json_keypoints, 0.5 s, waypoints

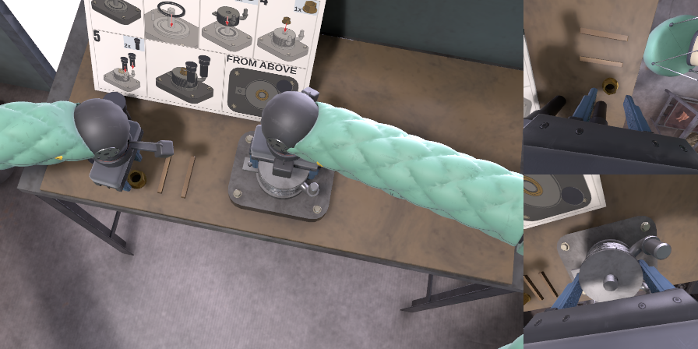R 624 -248 84, -1 0 -100, -22 -98 0, 92. L 623 33 73, 0 1 -100, -96 29 0, 48. Camera 319 -196 1047, 29 -1 -96, -2 -100 1
{"right": {"points": [625.1, -248.1, 203.6, 636.1, -193.0, 83.7, 611.8, -302.2, 83.5]}, "left": {"points": [622.9, 32.2, 193.1, 590.2, 42.7, 73.2, 655.3, 22.9, 73.0]}}

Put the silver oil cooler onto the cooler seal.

{"right": {"points": [624.7, -247.4, 201.1, 634.9, -197.7, 80.9, 612.8, -297.3, 81.2]}, "left": {"points": [622.5, 32.3, 193.2, 590.0, 42.8, 73.3, 655.0, 22.9, 73.2]}}
